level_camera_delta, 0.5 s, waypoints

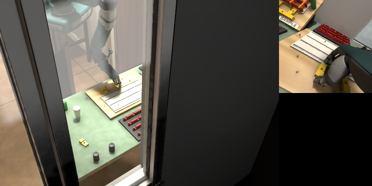R -122 1231 1494, 21 96 16, 57 1 -82, 33, tips 15 13 125, 15 79 126, 6 44 69. Base. Camera 1257, 1 66 75, 100 -1 0

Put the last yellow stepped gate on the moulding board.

R470470430484501509507t500496500i500506500m500500505 B500500501
